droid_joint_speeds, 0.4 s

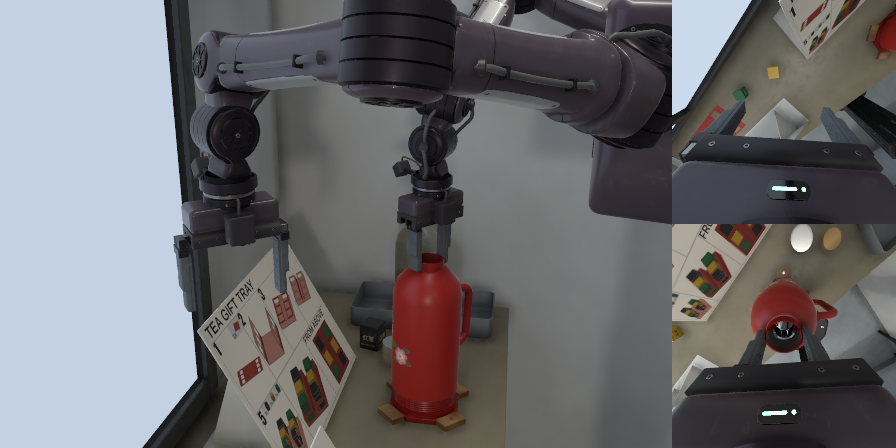R joints 114 10 -130 108 -50 11 -153, 413 -40 294, 0 0 -100, -40 -92 0, 51. L joints 116 60 -122 91 -81 13 85, 497 384 384, 0 -1 -100, -56 -83 1, 110. Torso joints 944. Base. Camera -41 1032 761, 49 -81 -33, -86 -51 -1

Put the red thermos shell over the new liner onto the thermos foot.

[-0.06, 0.02, 0.03, -0.02, -0.04, -0.03, 0.25, 0.62, 0.00, 0.00, 0.00, 0.00, 0.00, 0.00, 0.00, 0.00, 0.000, 0.000, 0.000, 0.000]
